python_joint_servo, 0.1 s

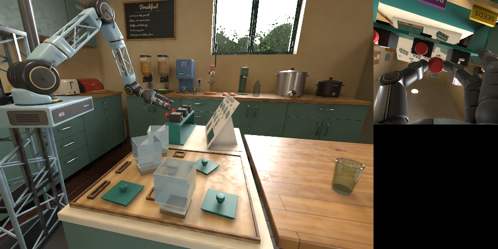R joints -61 42 -1 119 -95 63 57, 587 411 189, 88 -26 -39, 19 96 -20, 28, tips 0 -27 175, 30 95 176, 0 24 178, -30 95 176. Torso joints 495. Base. Camera 651 -780 394, 7 96 -28, 100 -7 1
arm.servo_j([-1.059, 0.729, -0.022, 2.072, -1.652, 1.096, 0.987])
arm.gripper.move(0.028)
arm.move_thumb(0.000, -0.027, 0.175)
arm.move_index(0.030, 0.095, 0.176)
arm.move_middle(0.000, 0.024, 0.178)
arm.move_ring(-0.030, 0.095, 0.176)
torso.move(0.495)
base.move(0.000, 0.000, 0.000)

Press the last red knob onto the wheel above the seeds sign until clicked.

arm.servo_j([-1.110, 0.838, -0.039, 1.930, -1.611, 1.220, 1.078])
arm.gripper.move(0.013)
arm.move_thumb(0.000, -0.002, 0.165)
arm.move_index(0.030, 0.094, 0.176)
arm.move_middle(0.000, -0.016, 0.158)
